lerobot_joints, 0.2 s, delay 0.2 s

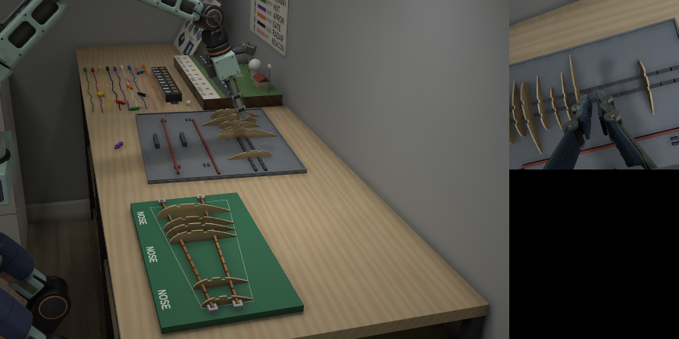R joints -17 41 -5 73 -3 47 18, 703 137 952, 34 -1 -94, -5 -100 0, 11. Torso joints 305. Base. Camera 250 -1455 1537, 27 87 -42, 96 -28 3
{"j1.pos": -16.6, "j2.pos": 41.2, "j3.pos": -4.8, "j4.pos": 73.2, "j5.pos": -2.9, "j6.pos": 46.8, "j7.pos": 18.1, "grip.pos": 8, "t1.pos": 305.1, "forward.pos": 0.0, "left.pos": 0.0, "turn_left.pos": 0.0}

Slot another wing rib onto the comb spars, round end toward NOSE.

{"j1.pos": -19.6, "j2.pos": 46.1, "j3.pos": -5.2, "j4.pos": 68.7, "j5.pos": -3.4, "j6.pos": 46.4, "j7.pos": 21.5, "grip.pos": 8, "t1.pos": 305.1, "forward.pos": 0.0, "left.pos": 0.0, "turn_left.pos": 0.0}
